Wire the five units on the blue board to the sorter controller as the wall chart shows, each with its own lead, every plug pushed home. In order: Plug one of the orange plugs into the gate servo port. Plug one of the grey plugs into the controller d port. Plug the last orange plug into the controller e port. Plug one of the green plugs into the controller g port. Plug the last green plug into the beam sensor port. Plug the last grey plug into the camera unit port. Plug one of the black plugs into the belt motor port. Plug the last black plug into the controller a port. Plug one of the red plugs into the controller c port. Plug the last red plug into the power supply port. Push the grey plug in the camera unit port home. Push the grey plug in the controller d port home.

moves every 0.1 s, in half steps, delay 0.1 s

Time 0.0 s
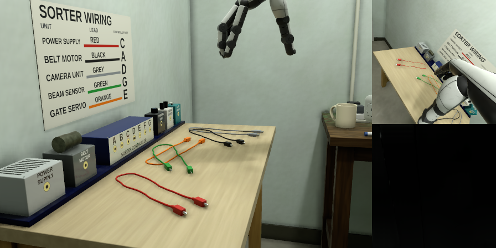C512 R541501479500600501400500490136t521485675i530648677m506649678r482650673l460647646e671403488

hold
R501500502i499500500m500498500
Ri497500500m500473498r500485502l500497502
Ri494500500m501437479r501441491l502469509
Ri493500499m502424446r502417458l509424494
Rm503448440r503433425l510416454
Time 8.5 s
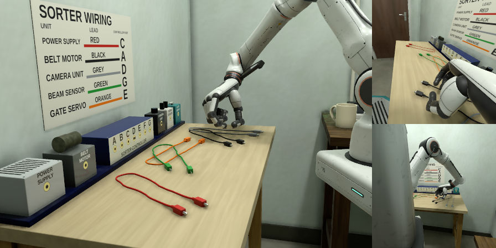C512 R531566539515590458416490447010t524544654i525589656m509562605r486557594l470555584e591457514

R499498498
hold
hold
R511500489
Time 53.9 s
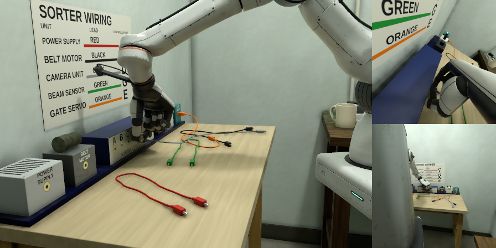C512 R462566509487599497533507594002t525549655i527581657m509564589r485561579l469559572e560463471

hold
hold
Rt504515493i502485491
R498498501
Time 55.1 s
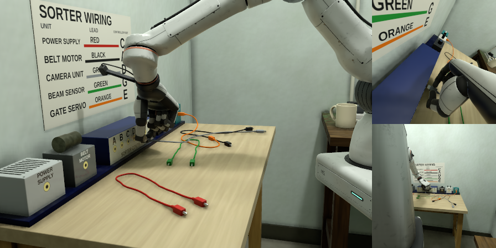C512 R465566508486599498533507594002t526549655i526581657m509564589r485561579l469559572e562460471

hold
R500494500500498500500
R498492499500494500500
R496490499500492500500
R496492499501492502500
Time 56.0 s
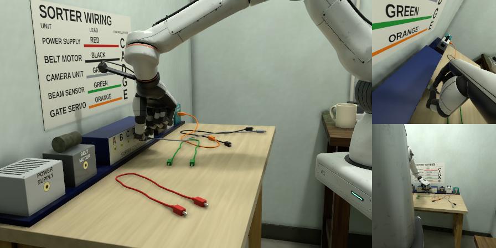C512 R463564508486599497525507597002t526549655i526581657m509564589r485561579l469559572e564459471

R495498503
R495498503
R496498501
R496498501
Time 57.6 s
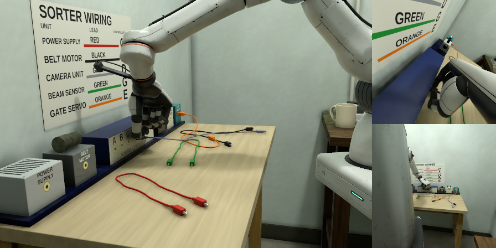C512 R460564509486599497525507597002t523550655i525582658m509564589r485561579l469559572e562461471

R497500497500514500500
R497500497498512501500
R496500499498510501500
R494498500500508500500
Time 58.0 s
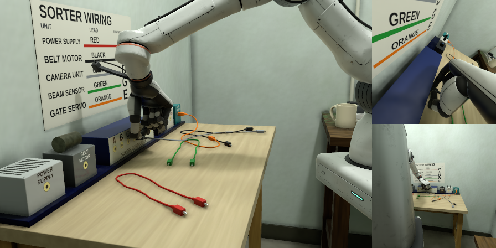C512 R460564509485599498534507594002t522550655i525582658m509564589r485561579l469559572e560463471

hold
Rt507521490
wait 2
R498500501
R502500499
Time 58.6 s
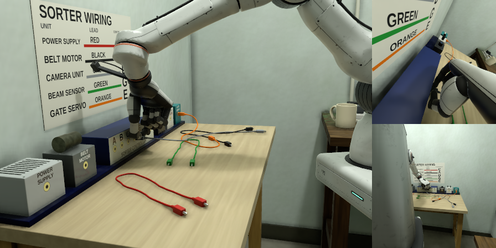C512 R460564508486599498537507593001t522550655i525582658m509564589r485561579l469559572e558464471

R506500498
R506500500
hold
hold
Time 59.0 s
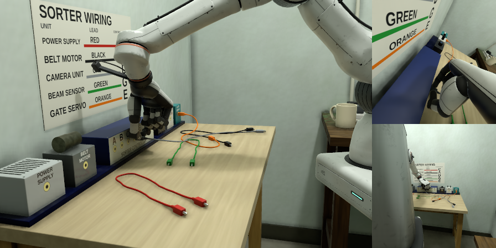C512 R460564508485599498537507593002t524549655i526581658m509564589r485561579l469559572e559463471

hold
hold
R501498502
R499498502
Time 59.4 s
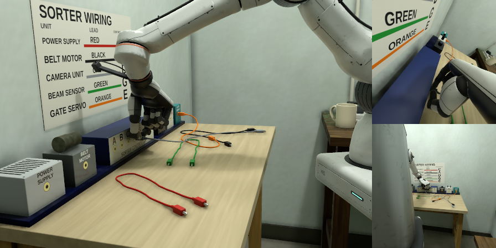C512 R461564508485599498537507593002t524549655i526581657m509564589r485561579l469559572e559463471

R497498503
R495498503
R493498504
R493498504t506522488
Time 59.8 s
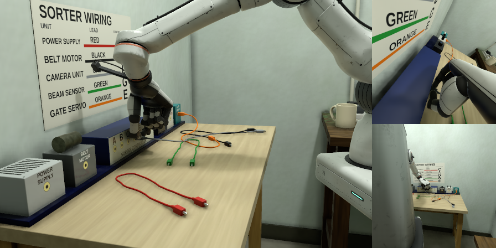C512 R460564508486599498537507593002t523549655i526581658m509564589r485561579l469559572e559463471

hold
hold
R493498504
R491498505500502500500
R491498505500504500500
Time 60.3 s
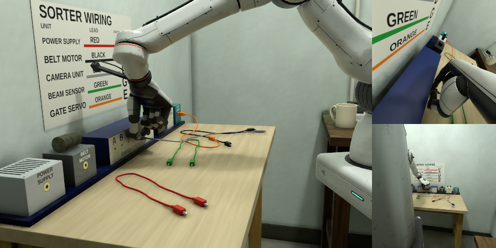C512 R460564508486599498537507593002t523549655i526581658m509564589r485561579l469559572e559464471

R491498505
R493498504
hold
hold
R489498505
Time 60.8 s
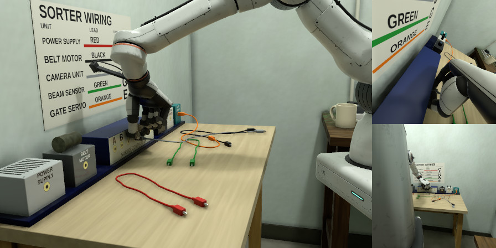C512 R459564509486599499539507592002t524549655i525581658m509564589r485561579l469559572e557465471

R487498506500500500500
R487498506
R491498505500502500500
R493498504500504500500
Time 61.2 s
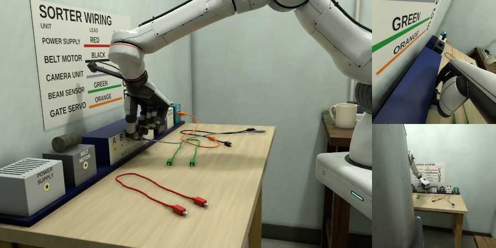C512 R458564509486599498539507592002t524549655i525581658m509564589r485561579l469559572e556466471

R491498505500504500500
R491498505500504500500
R491498505
R495498503500494500500
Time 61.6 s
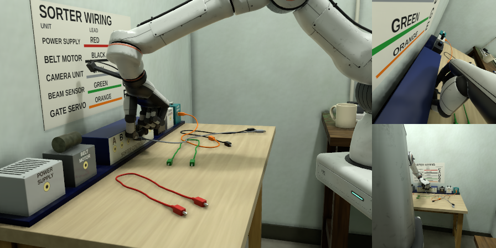C512 R458564509486599499542507590002t522550655i525581658m509564589r485561579l469559572e555467471

R499498502500488500500
R501498502500492500500
R499498502500496500500
hold
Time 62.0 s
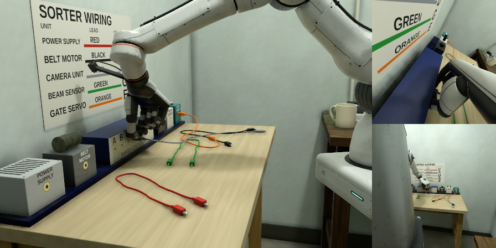C512 R458564509486599498536507593002t523549655i525581658m509564589r485561579l469559572e557465471

hold
R502498501t504511495i502489494
R504498501t500501500i500499500
Rt500499500i500501500
Rt500498500i500502500
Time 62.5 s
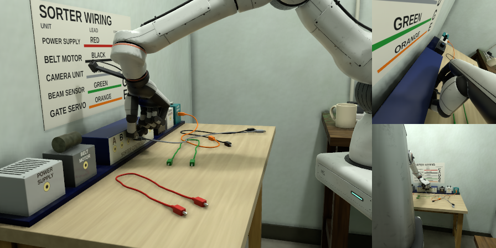C512 R458564509486599498536507593002t524549655i526581658m509564589r485561579l469559572e558464471

Rt500497500i500503500
R502496499t500497500i500503500
R508480498t500493500i499507499m500498506r500497504l501498503
R516464500500502500500t501495499m500497510r501496505l501496505
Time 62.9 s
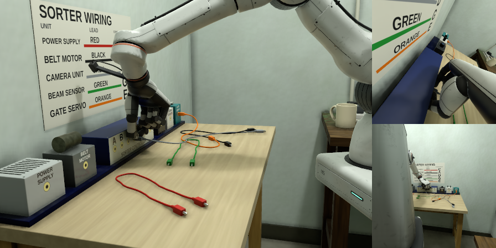C512 R458563509486599498536507593006t523546655i525584658m509564589r485561579l469559572e558464471

R548460508501510504500t501499499i499503499m500498511r500497509l501498507
R577466519504518507500t501502500m500500508r500499507l500499504
R592474527506524509500m500500503r500500504l500500503
R592484534508528508500m500500503r500500503l501500502
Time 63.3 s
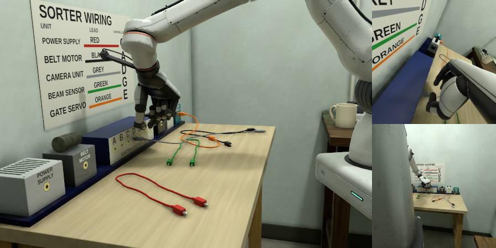C512 R468556511483598501542507590011t524543654i525589657m509561601r486557588l469556580e567457471

R589492538510530506500m500500503r500500503l501500502
R592498542510532506500r500500503l501500503
R590502542510532506500r500500503
R590506544512532505500l500500502
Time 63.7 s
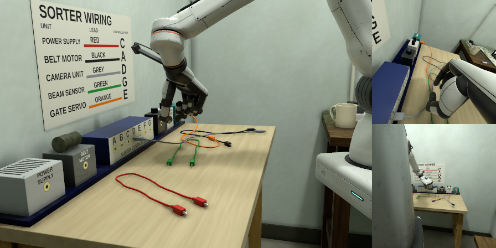C512 R487554520476597511560505580010t524544655i525589657m509561605r486557592l470556582e580449472

R584512544514532505500
R580518545514532505500
R574526544513532503500
R570536544513532503500
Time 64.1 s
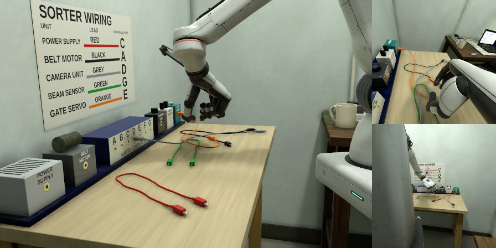C512 R505556530475593525577503564010t524544655i525589657m509561605r486557594l469556584e587446473

R549540537511526503500
R530540527509520502500
R515534517506512498500
R505522509
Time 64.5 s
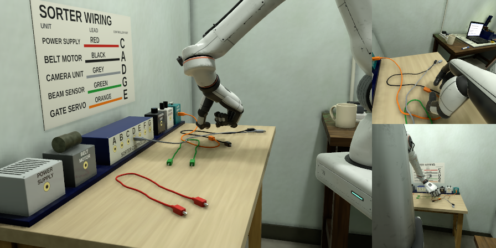C512 R517565539478590537588502548010t524544655i525589657m509561605r486557594l469556584e585447476

hold
R502500499500502500500
hold
R500500500500500500500
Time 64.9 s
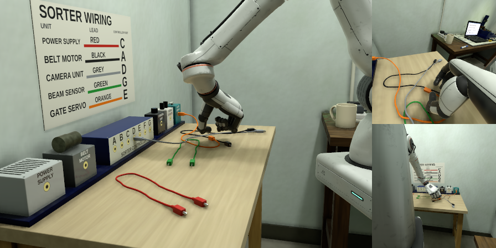C512 R517567540480590539589500546010t524544655i525589657m509561605r486557594l469556584e582449476

hold
hold
R501502512500504500500
R500508525500508500500
